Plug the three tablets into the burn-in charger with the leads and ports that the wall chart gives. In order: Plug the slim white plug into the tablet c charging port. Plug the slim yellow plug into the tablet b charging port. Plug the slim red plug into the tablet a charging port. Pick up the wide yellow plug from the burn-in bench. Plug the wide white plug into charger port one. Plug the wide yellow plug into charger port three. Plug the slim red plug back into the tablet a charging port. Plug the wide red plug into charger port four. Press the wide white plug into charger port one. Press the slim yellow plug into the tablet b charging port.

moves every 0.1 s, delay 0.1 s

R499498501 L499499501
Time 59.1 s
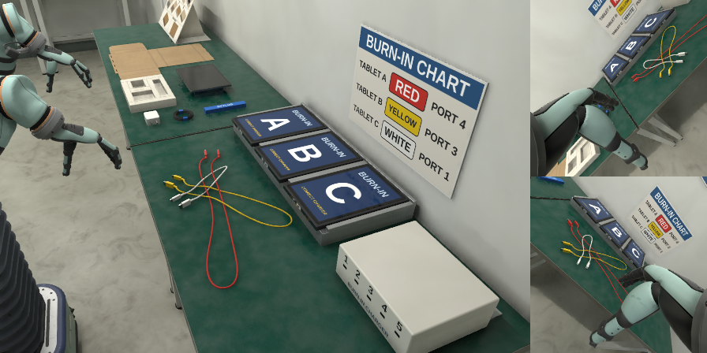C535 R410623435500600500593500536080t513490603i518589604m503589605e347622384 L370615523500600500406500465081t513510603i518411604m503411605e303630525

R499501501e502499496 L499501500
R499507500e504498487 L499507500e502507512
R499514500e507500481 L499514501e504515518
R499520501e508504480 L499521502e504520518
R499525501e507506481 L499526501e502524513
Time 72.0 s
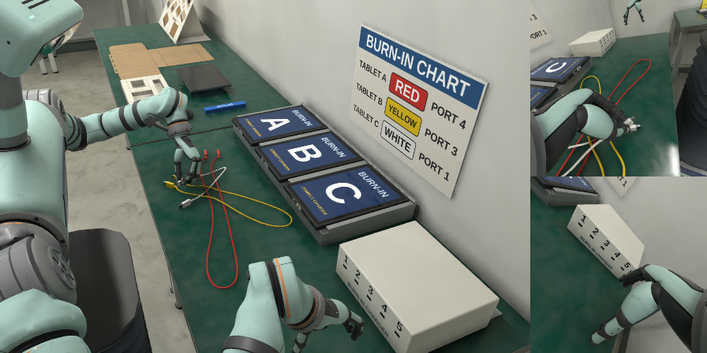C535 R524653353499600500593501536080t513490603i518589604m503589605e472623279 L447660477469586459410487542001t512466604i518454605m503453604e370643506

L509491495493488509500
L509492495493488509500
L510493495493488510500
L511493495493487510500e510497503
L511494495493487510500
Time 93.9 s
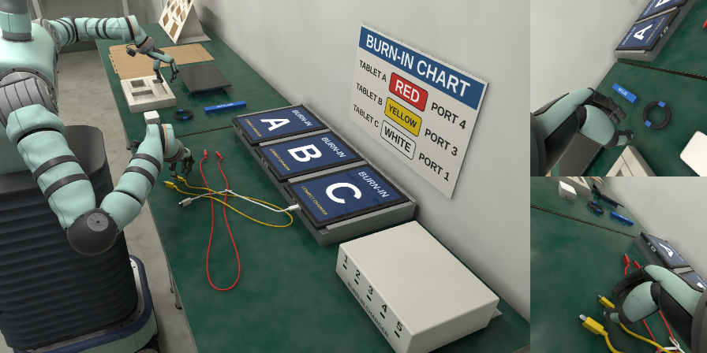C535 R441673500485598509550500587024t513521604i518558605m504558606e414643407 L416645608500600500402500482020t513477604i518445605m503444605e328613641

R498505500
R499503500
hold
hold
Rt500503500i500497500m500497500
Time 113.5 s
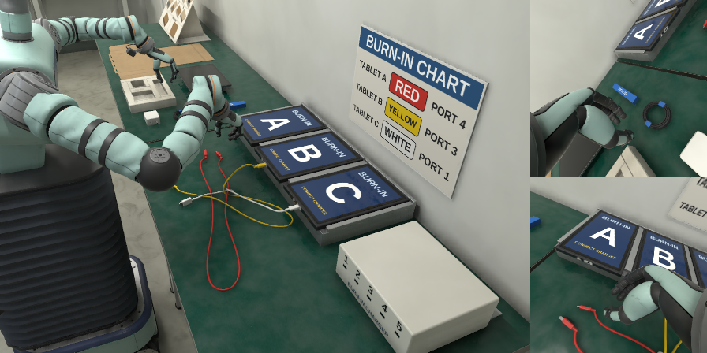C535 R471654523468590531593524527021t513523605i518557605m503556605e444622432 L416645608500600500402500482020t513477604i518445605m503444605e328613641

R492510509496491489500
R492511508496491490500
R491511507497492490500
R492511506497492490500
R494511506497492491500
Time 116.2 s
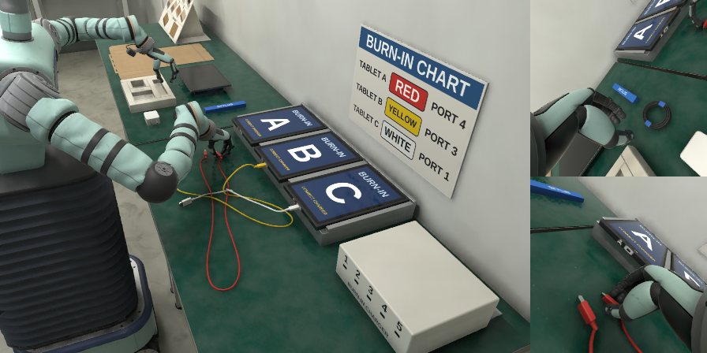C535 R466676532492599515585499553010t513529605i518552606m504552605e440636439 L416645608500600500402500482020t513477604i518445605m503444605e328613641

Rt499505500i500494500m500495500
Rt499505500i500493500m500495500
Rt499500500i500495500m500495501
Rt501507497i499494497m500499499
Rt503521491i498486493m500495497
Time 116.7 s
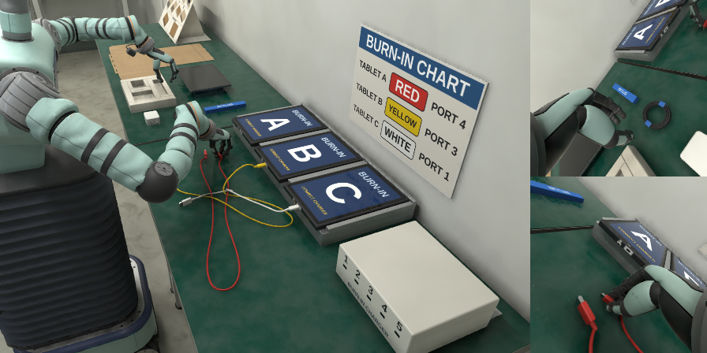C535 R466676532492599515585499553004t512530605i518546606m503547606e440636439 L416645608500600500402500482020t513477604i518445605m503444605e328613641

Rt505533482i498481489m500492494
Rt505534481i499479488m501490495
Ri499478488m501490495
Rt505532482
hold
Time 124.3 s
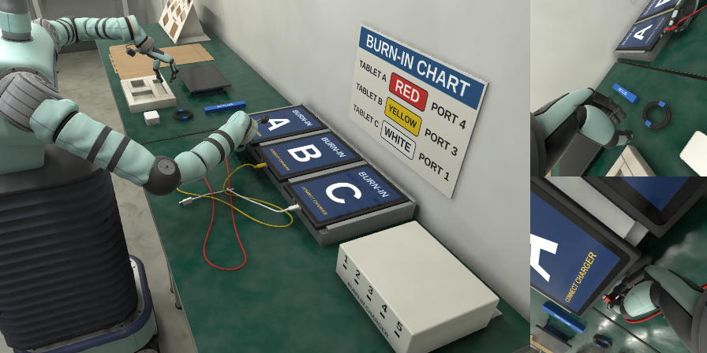C535 R477667548480508598498600491001t512533604i518546605m503547604e440639450 L416645608501600500402501482020t513477604i518445605m503444605e328613641

R503498501
hold
hold
hold
R503498501
R504498501
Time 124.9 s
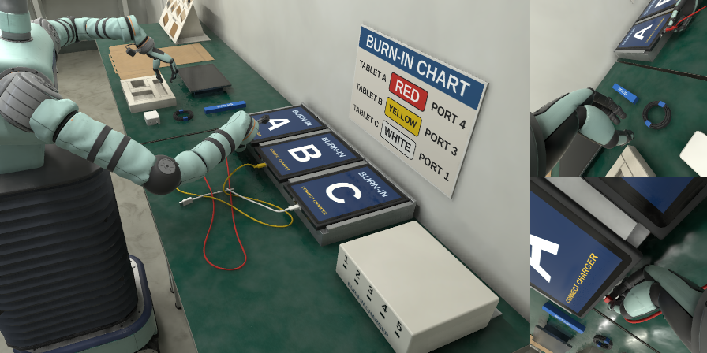C535 R478667548480508598498600491001t512534604i518546605m503547604e440638450 L416645608501600500402501482020t513477604i518445605m503444605e328613641

R504498502
R504498502
R505498501
R505497501t507530483m501488494
R505497501
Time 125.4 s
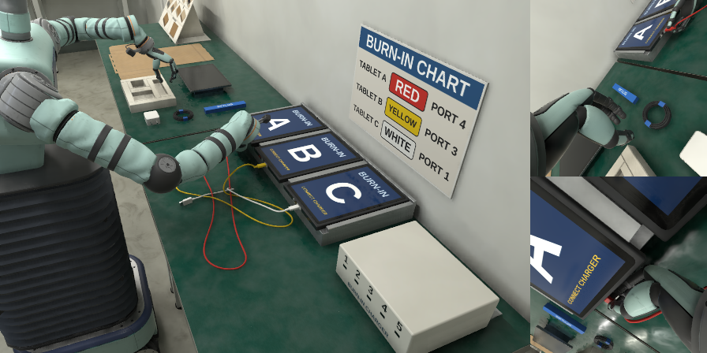C535 R479667548480508598498600491001t511534604i518546605m503548605e441638451 L416645608501600500402501482020t513477604i518445605m503444605e328613641

hold
hold
hold
R502498500
R501498499
R500497498
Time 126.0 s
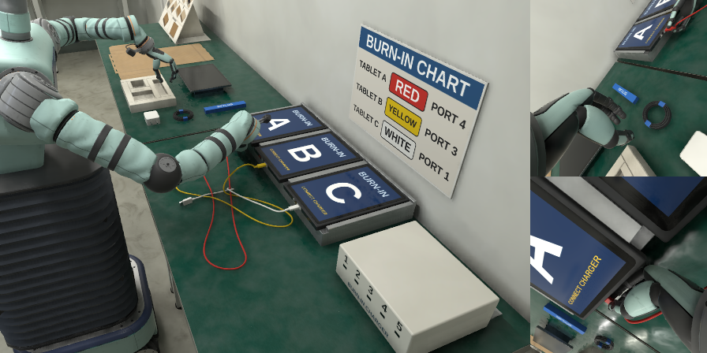C535 R479667548480508598498600491001t510534604i518546605m500547605e441638451 L416645608501600500402501482020t513477604i518445605m503444605e328613641

R499497498
R498498498t508530483i498477487m504488493
R497498498
hold
hold
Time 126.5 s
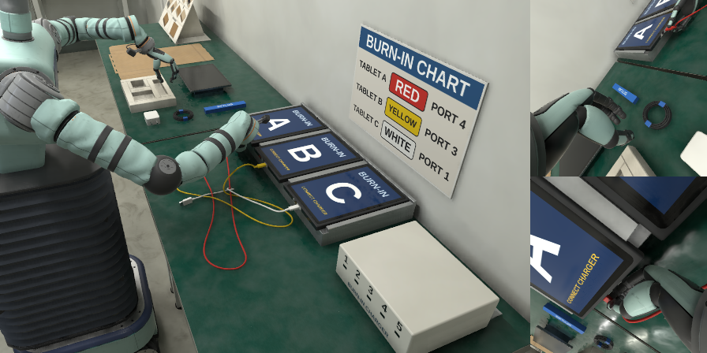C535 R478667548480508598498600491001t513533604i518546605m506547604e440638450 L416645608500600500402500482020t513477604i518445605m503444605e328613641

hold
R499498499
R498498498
hold
R498498499
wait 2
Rt502517493i498488495m498493497
Rt499500500i500499500m500499500
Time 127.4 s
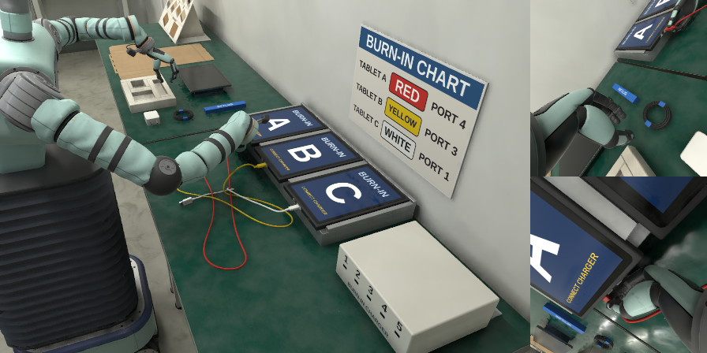C535 R478667548480508598498600491001t514533604i518546605m507547604e440639449 L416645608500600500402500482020t513477604i518445605m503444605e328612641

Rt500499500i500501500m500501500
Rt500499500i501501500m501502500
R498498499t500499499i500502499m501502499
Rt500498499i500502499m501502499
Rt499490499i500510499m500509500
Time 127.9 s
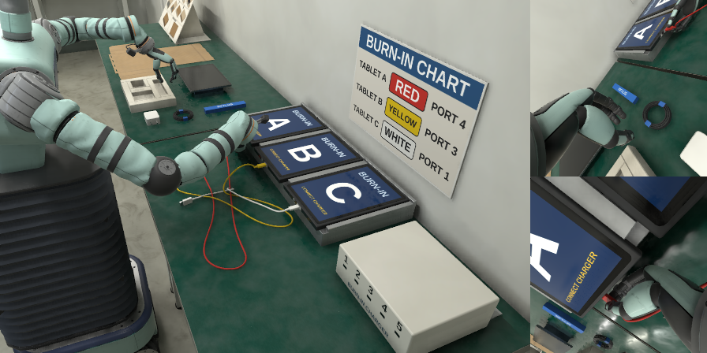C535 R477667548480508598498600491007t514530604i518549605m508550604e440639449 L416645608500600500402500482020t513477604i518445605m503444605e328612641

Rt499491500m498508501
Rt499493501i500507500m498505501
Rm497501501
hold
R500499499i499500500m498500500
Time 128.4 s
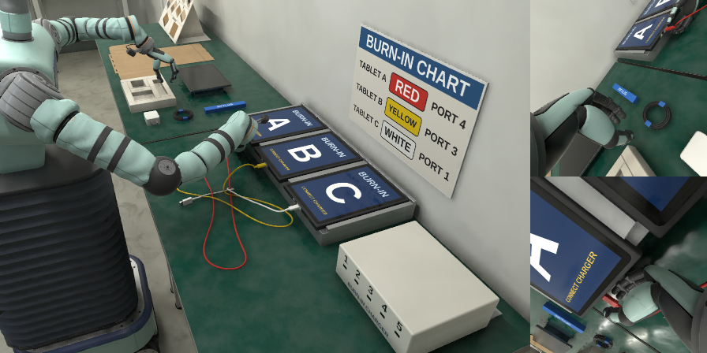C535 R477667548480508598498600491023t513521605i518557605m505557605e440639449 L416645608500600500402500482020t513477604i518445605m503444605e328613641

R500498496
R501497492
R502497489
R502497487
R502494487
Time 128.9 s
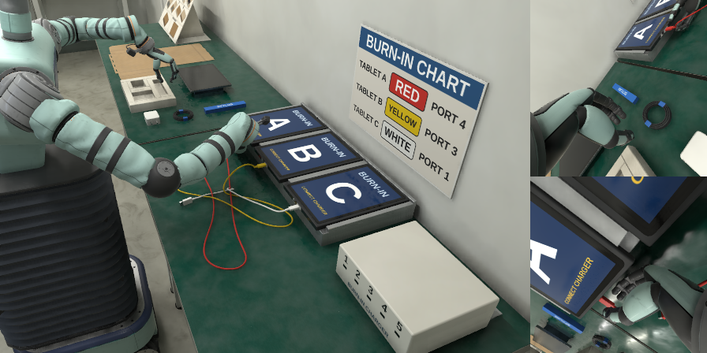C535 R478667544480508598499600491023t513521605i517557605m504557605e440638447 L416645608500600500402500482020t513477604i518445605m503444605e328613641

R502489489
R500482492
R498476494
R496476495500496497500
R496480495500491492500
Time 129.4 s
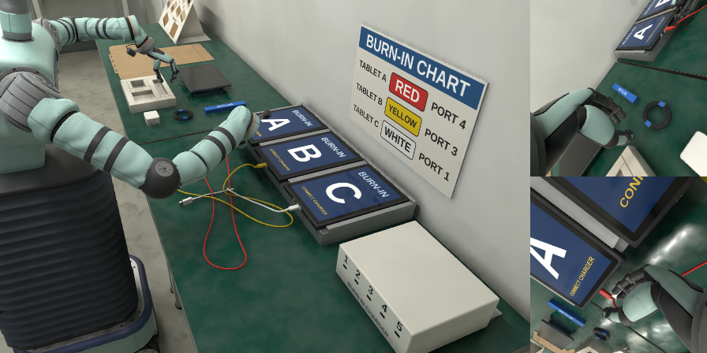C535 R479659540480509598499600491023t513521605i517557605m504557605e441635442 L416645608500600500402500482020t513477604i518445605m503444605e328613641

R496484495500488488500
R495486494500486487500
R493487492500486487500
R492487491500486486500
R492488490500487486500
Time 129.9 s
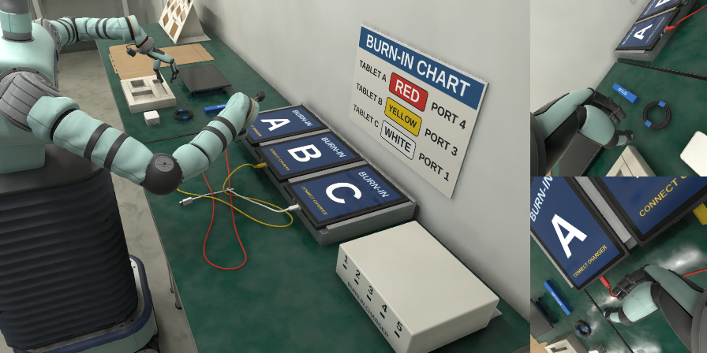C535 R475651536460516590524597493023t513521605i517557605m504557605e443631439 L416645608500600500402500482020t513477604i518445605m503444605e328613641

R490489489500487487500e499499495
R489490487500486487500
R489491486500486487500
R489493485500487487500
R488494484500487487500
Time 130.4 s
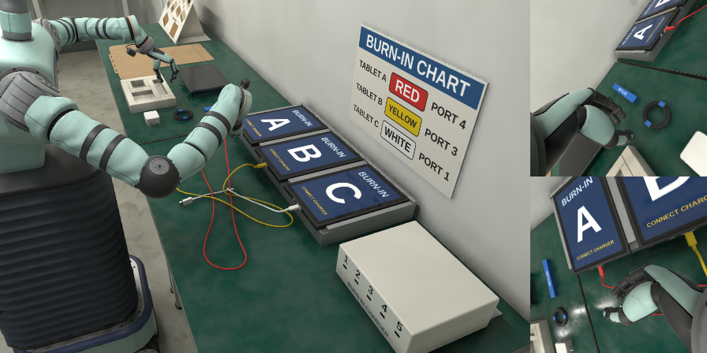C535 R469647528443531576552586503023t513521605i517557605m504557605e442628433 L416645608500600500402500482020t513477604i518445605m503444605e328613641

R486494484500486487500
R485494483500486487500
R485495483500486488500
R485496483500486488500
R486497483500487487500
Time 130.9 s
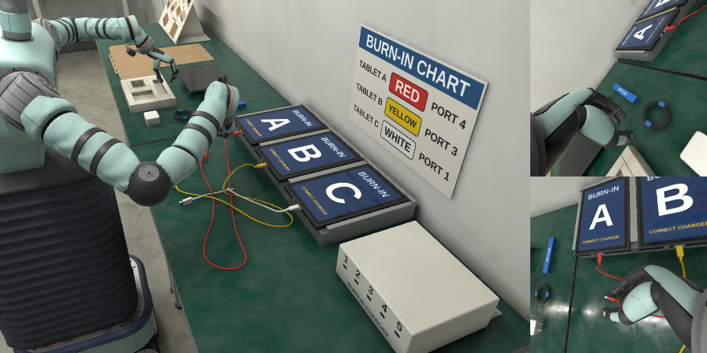C535 R462646519436545562567572517023t513521605i517557605m504557605e440627426 L416645608500600500402500482020t513477604i518445605m503444605e328613641

R485498482500487487500e492504487
R485499481500487487500
R485500482500486488500
R485501482500486488500
R484503483500487487500
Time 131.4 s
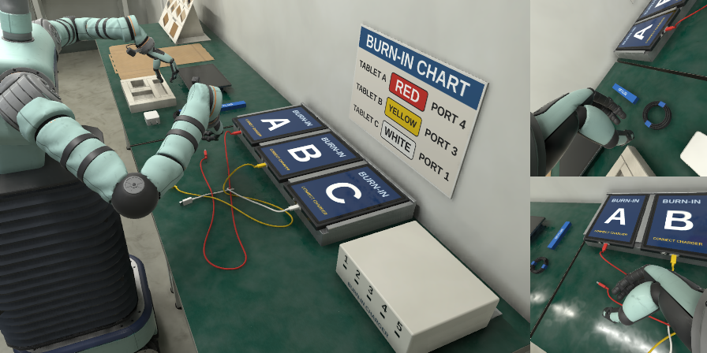C535 R454646509436562545577554535023t513521605i517557605m504557605e435628418 L416645608500600500402500482020t513477604i518445605m503444605e328613641

R484505484500487487500
R484505485500487488500
R484505486499487488500
R485507486499487488500e486509491
R485508487500487488500
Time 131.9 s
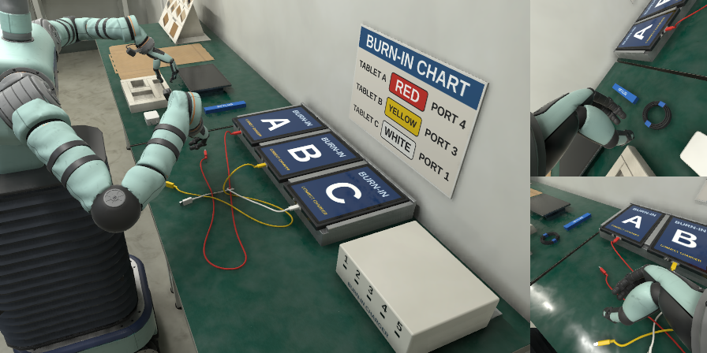C535 R446650500445579528576533556023t513521605i517557605m504557605e426631408 L416645608500600500402500482020t513477604i518445605m503444605e328613641

R486509488500487487500
R488510488500487487500
R488511490500487488500
R488512492499488488500
R489514494499488488500
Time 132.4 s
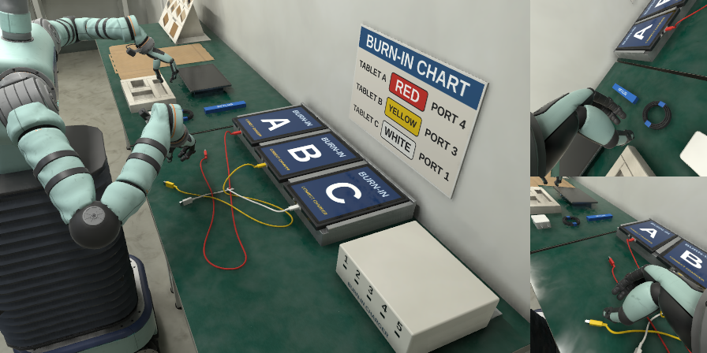C535 R440656494459590517567517572023t513521605i517557605m504557605e418636404 L416645608500600500402500482020t513477604i518445605m503444605e328613641

R490515495500487488500
R491516496500487488500e480518500
R491516497500488487500
R492517498500488487500
R495513499500490491500
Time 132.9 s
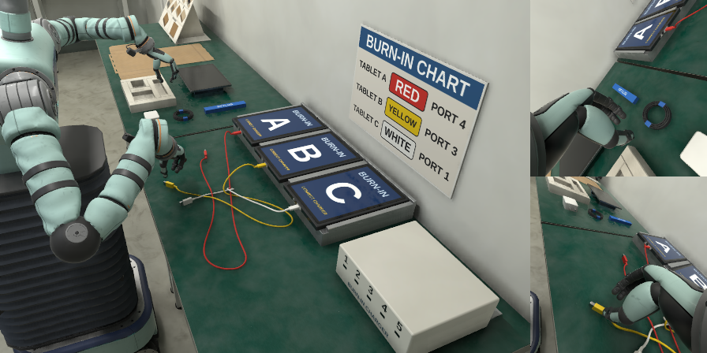C535 R436666492479597509550503586023t513521605i517557605m504557605e407644403 L416645608500600500402500482020t513477604i518445605m503444605e328613641

R497505500
R499500500499499499500
hold
hold
R499503500
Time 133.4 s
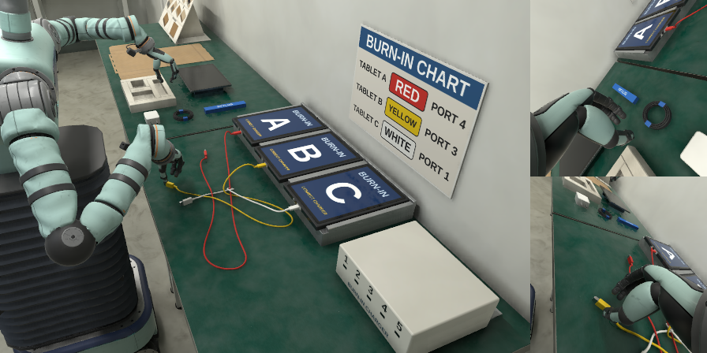C535 R435669492484598507544501590023t513521605i517557605m504557605e404646404 L416645608500600500402500482020t513477604i518445605m503444605e328613641

R499508500501500500500
R499510500
R499511500e491509504
R499510499
R499508499
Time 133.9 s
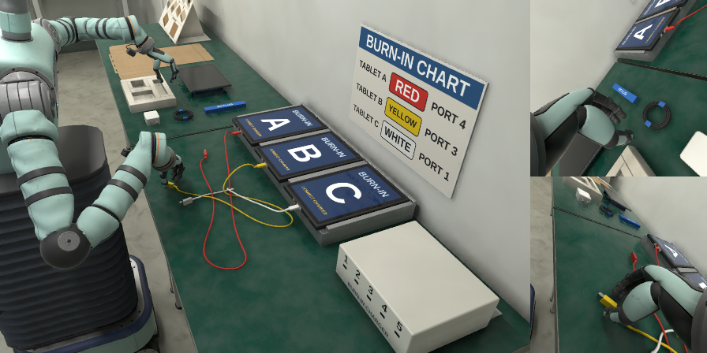C535 R435675492484598508544500590023t513521605i517557605m504557605e400650405 L416645608500600500402500482020t513477604i518445605m503444605e328613641

hold
R499500500
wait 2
R499499499t500504500i500499501m500498501
Rt500506500i500497501m500496501
Ri500496500m500495500
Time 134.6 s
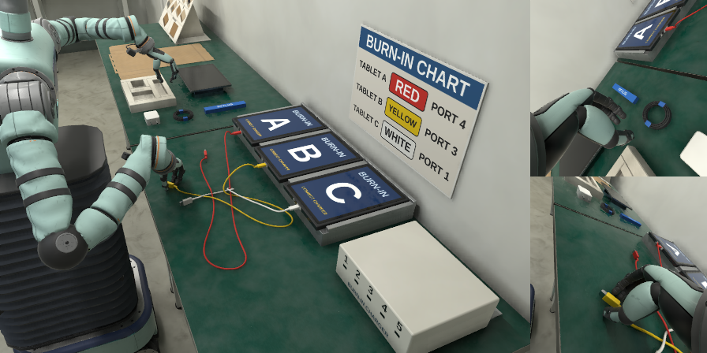C535 R435676492484598508544500590020t513524605i517557606m504556606e399650405 L416645608500600500402500482020t513477604i518445605m503444605e328613641

Rt500505500i500494500m500494500
Rt500505500i500494500m500494500
Rt500505500i500494500m500495500
Rt500505500i500494500m500495500
Rt500505500i500494500m500495500
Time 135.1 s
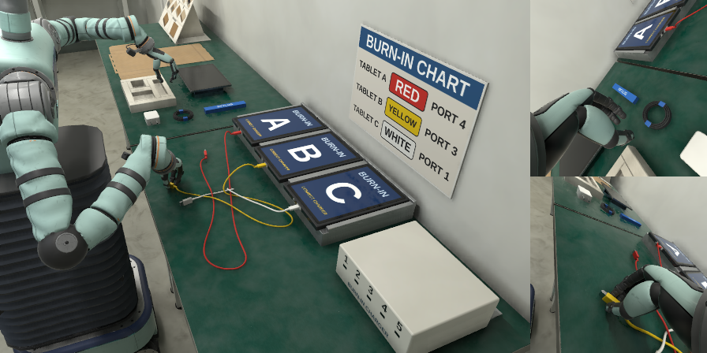C535 R435676492484598508544500590006t513530605i517549606m504549605e399650405 L416645608500600500402500482020t513477604i518445605m503444605e328613641

Rt500507498i500495498m500498499
Rt502520492i499487494m500494497
Rt504531483i499481489m500490494
Rt504533480i499478488m500489494
Rt504533481i499477488m500488494
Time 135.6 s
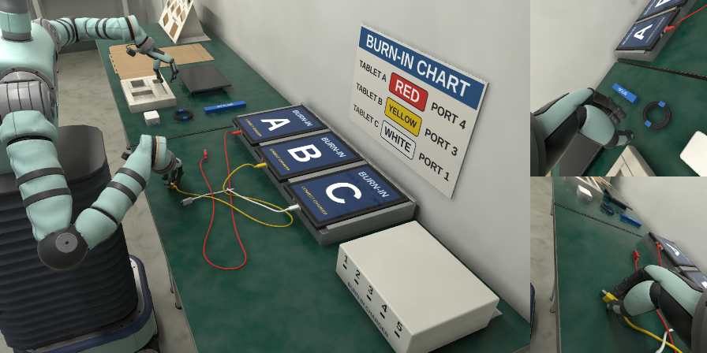C535 R435676492484598508544500590002t513533604i517548605m503548605e399650405 L416645608500600500402500482020t513477604i518445605m503444605e328613641

Rt504532482m501488494
R500497500i499476488
R500496500
R500495500500501501500t503526487i499481491m501490496
R500494500500503503500t502524489i499483492m500491496
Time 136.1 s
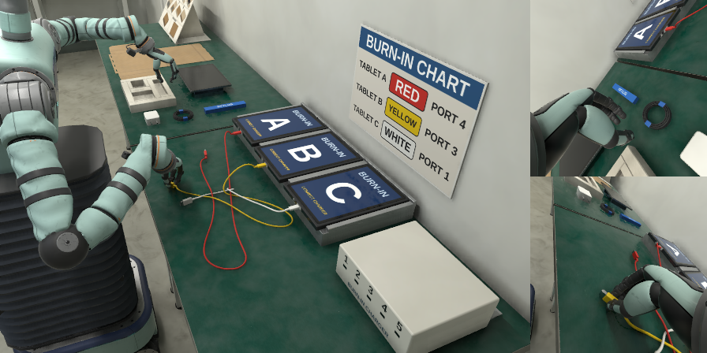C535 R435675492484598508545500590002t513533604i518547606m504547605e399650405 L416645608500600500402500482020t513477604i518445605m503444605e328613641

R500493499500505506500
R500493499501507507500
R501494499501507508500
R501493499500507509500
R501493500500508509500m501494497
